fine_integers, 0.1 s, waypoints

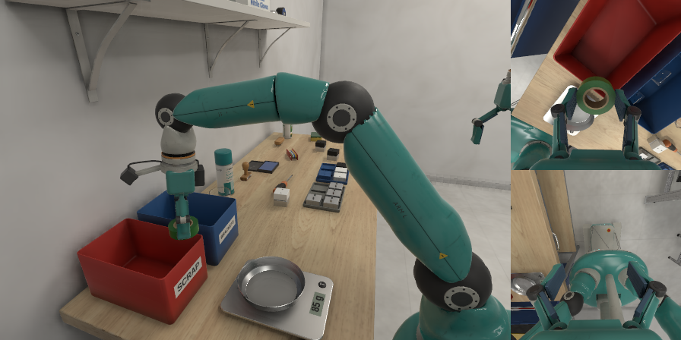R 364 72 303, 0 0 -100, 0 -100 0, 96. L 6 696 185, -5 6 -100, 78 62 0, 59. Camera -405 353 522, 85 36 -39, 37 -93 -3
36360,7170,30251,-31403,11,13,9599,594,69634,18470,-13329,-27617,-488,5904

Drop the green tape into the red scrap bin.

36406,7186,30274,-31415,14,12,9600,-762,74469,17162,-15118,-26652,-688,4576
